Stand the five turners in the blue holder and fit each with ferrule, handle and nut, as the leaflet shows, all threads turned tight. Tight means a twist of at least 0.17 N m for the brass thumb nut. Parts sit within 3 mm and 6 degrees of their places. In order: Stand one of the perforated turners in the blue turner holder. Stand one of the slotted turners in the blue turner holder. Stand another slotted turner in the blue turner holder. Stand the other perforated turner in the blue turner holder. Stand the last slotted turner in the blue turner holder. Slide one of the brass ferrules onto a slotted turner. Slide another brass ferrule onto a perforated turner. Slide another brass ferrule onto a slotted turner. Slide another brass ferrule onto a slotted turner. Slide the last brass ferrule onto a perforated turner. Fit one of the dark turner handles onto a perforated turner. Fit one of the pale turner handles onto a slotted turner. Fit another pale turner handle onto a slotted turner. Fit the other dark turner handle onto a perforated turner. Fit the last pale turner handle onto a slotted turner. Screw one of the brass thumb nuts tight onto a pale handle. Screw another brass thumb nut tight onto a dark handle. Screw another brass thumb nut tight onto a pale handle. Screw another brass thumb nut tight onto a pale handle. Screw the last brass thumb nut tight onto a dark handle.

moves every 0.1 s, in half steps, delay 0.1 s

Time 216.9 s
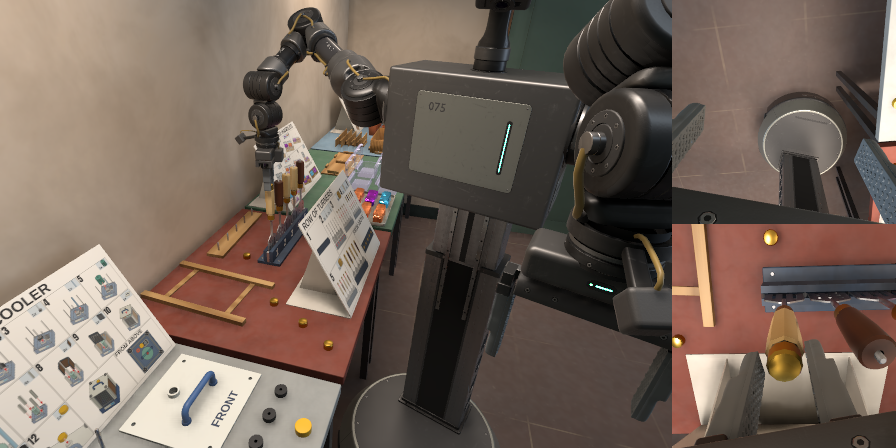C528 R458620535500600500504500600031e486513575 L553571315500600500418500558110e609491342

R500498500500380500500
R500500500500378500500
R500500500500380500500e501506502
R500500500500380500500
R500500500500380500500
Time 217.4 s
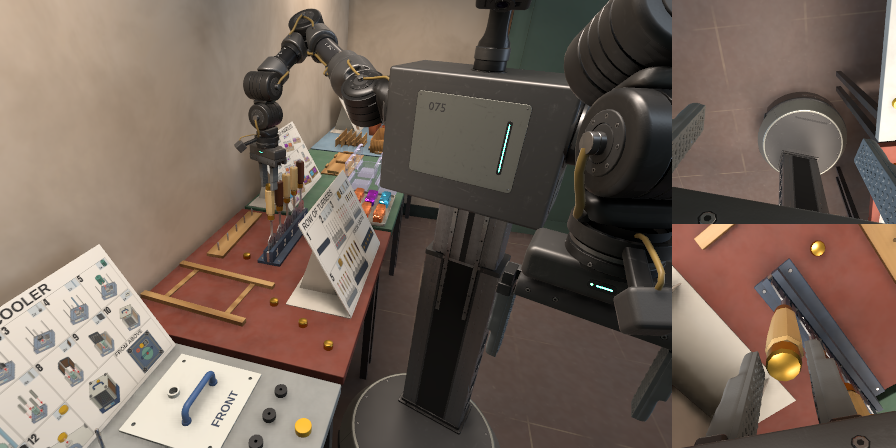C528 R458620535500600500419500558031e486514576 L553571315500600500418500558110e609491342

R501500502501378502500e503506503
R500500500500380500500
R500498500500380500500
R500500500500378500500e501506502
R502500499500378500500
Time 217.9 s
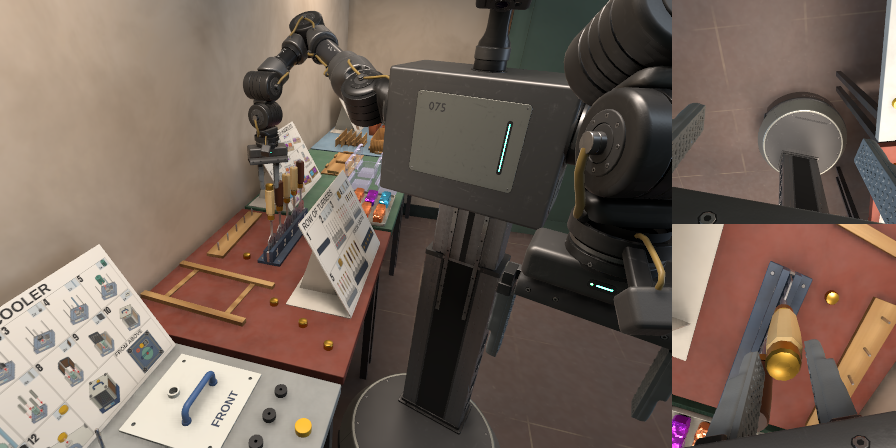C528 R458620535500600500409500458031e487515576 L553571315500600500418500558110e609491341

R502500499500380500500
R500500500500378500500e501508504
R500500500500380500500
R500500500500380500500
R500500500500380500500e501502502
